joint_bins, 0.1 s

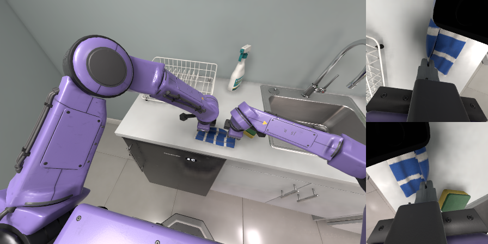R joints 87 38 85 105 39 93 136, 543 -114 50, 33 -2 -94, 94 -6 33, 3. L joints 128 -4 35 93 -51 -43 -5, 548 18 49, 33 0 -94, -94 -1 -33, 3. Torso joints 757. Camera 124 17 598, 61 14 -78, 23 -97 0

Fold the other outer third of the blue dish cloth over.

127 129 128 130 127 128 129 13 129 128 128 130 126 129 130 0 128
